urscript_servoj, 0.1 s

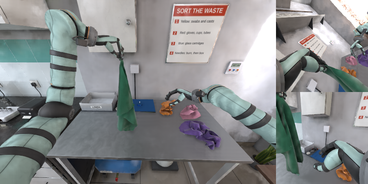R joints 49 65 -27 107 104 -54 58, 518 -154 312, 0 73 -69, 96 19 20, 30, tips 12 18 105, 18 60 105, 4 60 106. L joints 84 27 3 81 105 -116 32, 540 89 528, 26 -40 -88, -49 73 -48, 0, tips 10 -36 105, 17 -39 104, 3 -43 106. Torso joints 333. Base. Head 2 27. Camera 110 2 598, 87 2 -50, 3 -100 0
servoj([0.8607, 1.1301, -0.4778, 1.8731, 1.8070, -0.9433, 1.0065]) # right
rq_move(161) # right
set_thumb([0.012, 0.018, 0.105]) # right
set_index([0.018, 0.060, 0.105]) # right
set_middle([0.004, 0.060, 0.106]) # right
servoj([1.4609, 0.4793, 0.0606, 1.4144, 1.8362, -2.0274, 0.5503]) # left
rq_move(255) # left
set_thumb([0.010, -0.036, 0.105]) # left
set_index([0.017, -0.039, 0.104]) # left
set_middle([0.003, -0.043, 0.106]) # left
set_torso([0.333])
set_base([0.000, 0.000, 0.0000])
set_head([0.0262, 0.4730])

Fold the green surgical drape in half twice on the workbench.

servoj([1.4794, 0.4764, 0.0814, 1.3405, 1.9165, -2.0458, 0.4613]) # left
set_thumb([0.015, -0.057, 0.096]) # left
set_index([0.016, -0.027, 0.099]) # left
set_middle([0.004, -0.034, 0.101]) # left
